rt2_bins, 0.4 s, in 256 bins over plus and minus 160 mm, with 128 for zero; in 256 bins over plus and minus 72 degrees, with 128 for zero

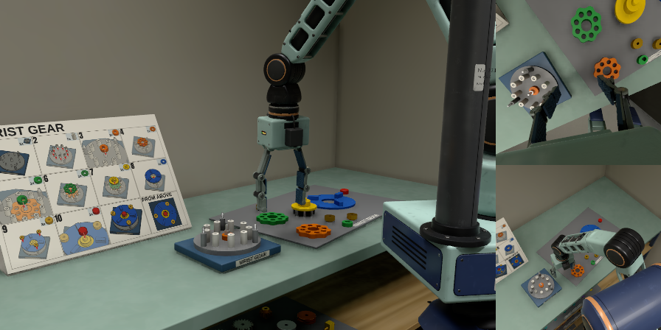R 356 288 99, 6 0 -100, 38 -93 2, 88. Base. Camera -691 492 386, 97 -12 -19, -12 -99 0

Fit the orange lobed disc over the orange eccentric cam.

0 140 99 124 128 131 151 93 128 128 128
